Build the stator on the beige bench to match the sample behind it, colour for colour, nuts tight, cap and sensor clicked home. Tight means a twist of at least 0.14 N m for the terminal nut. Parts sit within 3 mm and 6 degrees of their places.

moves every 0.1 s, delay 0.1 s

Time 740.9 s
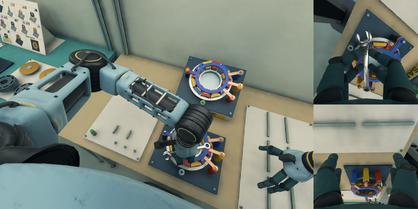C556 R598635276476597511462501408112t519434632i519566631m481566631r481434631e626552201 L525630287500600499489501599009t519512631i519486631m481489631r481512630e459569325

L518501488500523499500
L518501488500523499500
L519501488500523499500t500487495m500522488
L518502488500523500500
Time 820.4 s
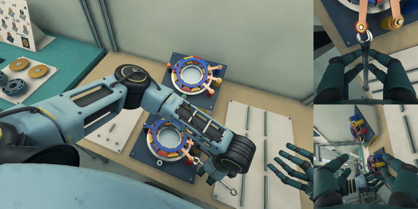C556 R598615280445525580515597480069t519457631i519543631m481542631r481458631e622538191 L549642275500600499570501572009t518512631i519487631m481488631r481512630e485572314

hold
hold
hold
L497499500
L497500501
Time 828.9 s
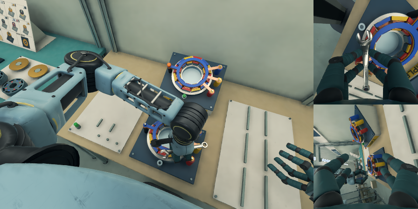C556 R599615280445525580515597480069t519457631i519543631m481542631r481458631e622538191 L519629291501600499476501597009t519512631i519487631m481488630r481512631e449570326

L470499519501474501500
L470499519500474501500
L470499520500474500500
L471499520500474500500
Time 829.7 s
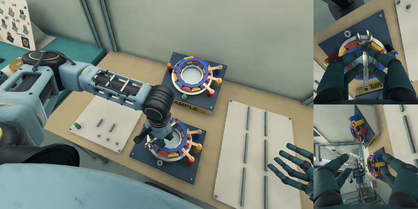C556 R599615280445525580515597480069t519457631i519543631m481542631r481458631e622538191 L502629303501600500428501569009t519512631i519487631m481488630r481512631e427567322

L468500518500474501500
L467500517500473501500
L466501516501473500500
L465501515501474500500
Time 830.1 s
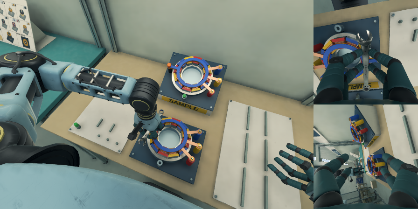C556 R599615280445525580515597480069t519457631i519543631m481542631r481458631e622538191 L494629309501600500413501549009t519512631i519487631m481488630r481512631e418565319

L465501515501474500500
L465501514500474500500
L466501513500474500500
L465502513500474501500
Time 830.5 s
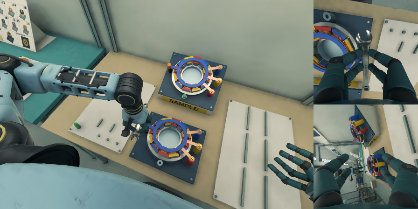C556 R599615280445525580515597480069t519457631i519543631m481542631r481458631e622538191 L484629314501600501403501522009t519512631i519487631m481488630r481512631e408563313

L466502512500474500500
L466502511500474500500
L467503510500474500500
L469503509501474501500
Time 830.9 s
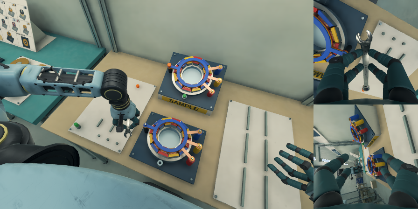C556 R599615280445525580515597480069t519457631i519543631m481542631r481458631e623538191 L472630318501600500400501491009t519512631i519487631m481488630r481512631e397558304

L470504509501474501500
L470505508500474501500
L470507507500473500500
L470509505500473500500
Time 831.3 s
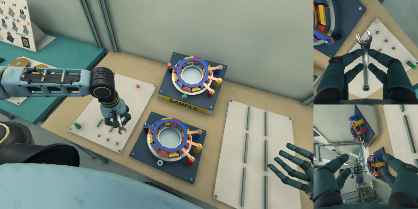C556 R599615280445525580515597480069t519457631i519543631m481542631r481458631e623538191 L463632321500600501407500463009t519512631i519487631m481488630r481512631e392555297

L471512504500474500500
L473515503500474500500
L476517503500474500500
L482517502501474500500
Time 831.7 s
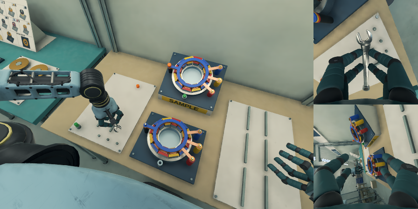C556 R599615280445525580515597480069t519457631i519543631m481542631r481458631e623538191 L454636323500600500421501438009t519512631i519487631m481488630r481512631e389552292

L487517500501474500500
L491517499501476501500
L494517498500478500500
L496517499500482500500
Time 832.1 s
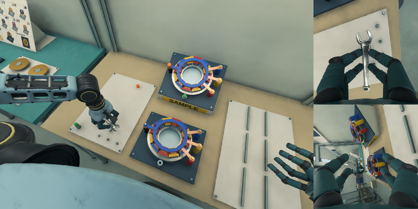C556 R599615280445525580515597479069t519457631i519543631m481542631r481458631e623539191 L450641323500600501439501421009t519512631i519487631m481488630r481512631e389552292

L497518499500486500500
L497516499500490500500
L498514499500493500500
L499509498
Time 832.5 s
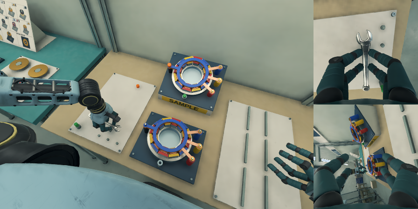C556 R599615280445525580515597479069t519457631i519543631m481542631r481458631e623538191 L449647323499600501454500411009t519512631i519487631m481488630r481512631e390554293

hold
hold
hold
hold
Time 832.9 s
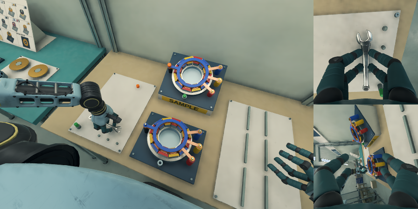C556 R599615280445525580515597480069t519457631i519543631m481542631r481458631e623538191 L449649323500600500456500410009t519512631i519487631m481488630r481512631e390555293

hold
Lt500486494i499523489m499521490r499477488
hold
L500499500
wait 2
L499505500
L498510499
L498513499
